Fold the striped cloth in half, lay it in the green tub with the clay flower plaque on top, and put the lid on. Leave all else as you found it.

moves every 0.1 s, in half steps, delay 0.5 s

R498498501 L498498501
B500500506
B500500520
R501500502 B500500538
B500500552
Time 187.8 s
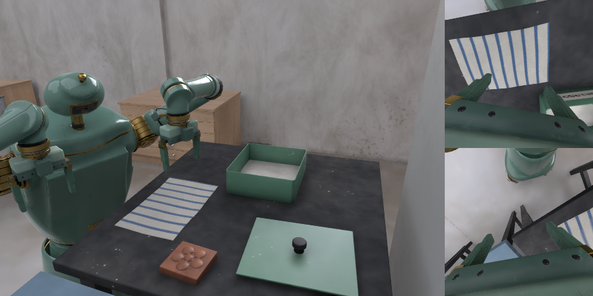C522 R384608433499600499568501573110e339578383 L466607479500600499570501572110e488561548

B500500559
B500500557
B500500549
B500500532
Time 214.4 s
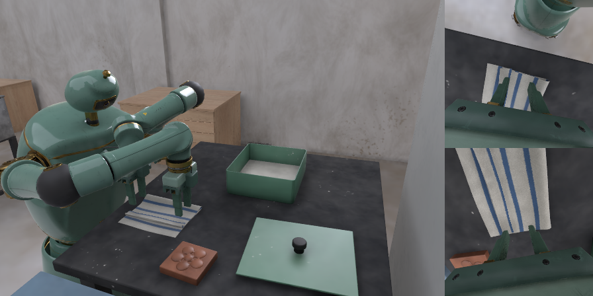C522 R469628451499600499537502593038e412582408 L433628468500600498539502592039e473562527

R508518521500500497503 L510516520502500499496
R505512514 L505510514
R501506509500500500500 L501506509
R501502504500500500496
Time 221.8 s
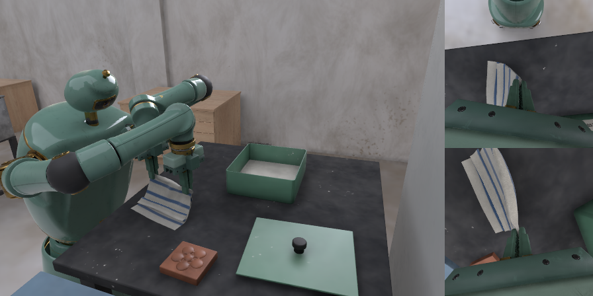C522 R471616454501600501569498572004e413577411 L443616481502600501571498570003e479560544

R486478495505532489500 L524478512505532489500e503502508
R485478496505532489500 L525478511505532486500
R485480496503532488500 L529480509505532486500
R485478496505532486500 L530478508504532485500
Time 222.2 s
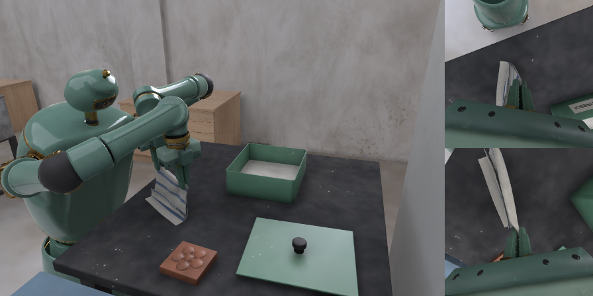C522 R469611452505600503584494555004e410576408 L448611485506600503585493553003e479559547

R486478498504532485500 L530478508504532485500
R488476497502532486500 L529478506504532485500
R490476500502530486500 L528476505504530485500
R490476503502528486500 L527474503501530484500
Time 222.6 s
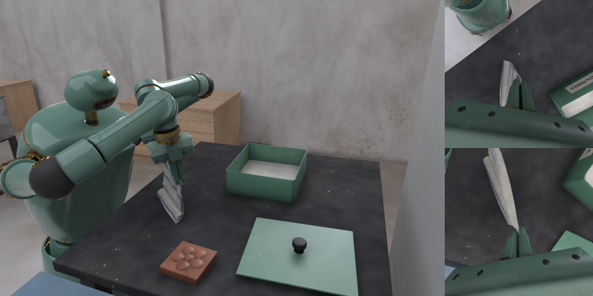C522 R466606451514599504593486533004e406577404 L454606488515599503594485531003e480559549

R491476504501528487500 L526476501501528484500
R491474504499528486500 L527476500498528484500e502498516
R491474504498528484500 L528474497498528484500
R491472504496528484500 L528472497497528482500
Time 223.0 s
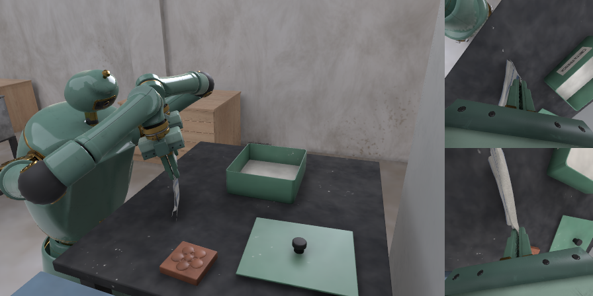C522 R463601450527596501596473507004e403577401 L462601489527596500596473505003e480559551

R492474503496526484500 L528474495496526484500e504504519
R494474505494524485500 L528474495494524485500
R492472503494524485500 L525472494494524485500
R496470501495522486500 L523472494495522486500e508512511
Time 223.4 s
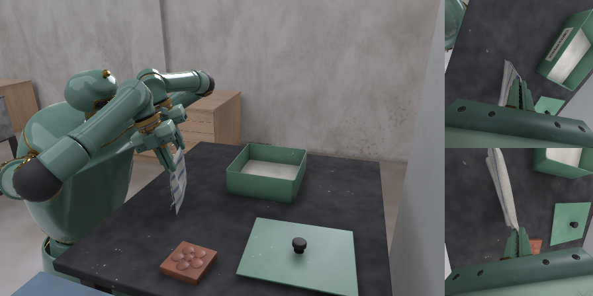C522 R461597451535593496593464490004e402574401 L467596489536593494592464488003e480559555

R497472500496520488500 L521472492495520486500
R499472498495518489500 L521472492495516486500e503504510
R500472500495516489500 L520472493495516489500
R500472500496514491500e491470514 L517472493496514491500
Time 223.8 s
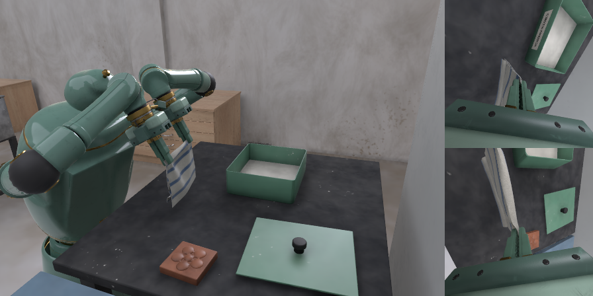C522 R460591452544588485584453474004e401569403 L473591488544588484584453472003e482561558

R500474500496512491500 L514476492496512491500
R500478500495510494500 L513478493497508492500
R501480502496508495500 L511480495496508495500
R501482502496506495500 L508482497496506495500
